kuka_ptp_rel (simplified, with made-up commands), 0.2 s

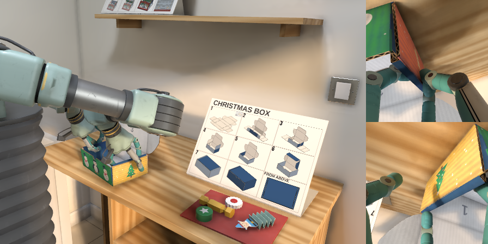R joints 70 30 -99 119 68 -105 48, 489 -108 74, 50 -4 -87, 17 98 5, 77, tips 0 -45 147, 44 29 147, -37 21 146. L joints 61 33 -90 117 63 -107 40, 506 133 66, 53 6 -85, -17 99 -3, 11, tips 0 -4 142, 12 -21 142, -11 -3 138. Torso joints 434. Base. Camera -151 -862 540, 73 61 -31, 65 -76 3

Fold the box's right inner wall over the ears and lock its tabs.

R: PTP_REL {A1 -0.29, A2 0.08, A3 -0.10, A4 -0.57, A5 -0.65, A6 0.67, A7 -1.07}
R: GRIP(75.3)
R: SET_index({index_x 1.3, index_y 0.0, index_z -0.5})
R: SET_middle({middle_x -1.1, middle_y 1.0, middle_z 0.5})
L: GRIP(20.1)
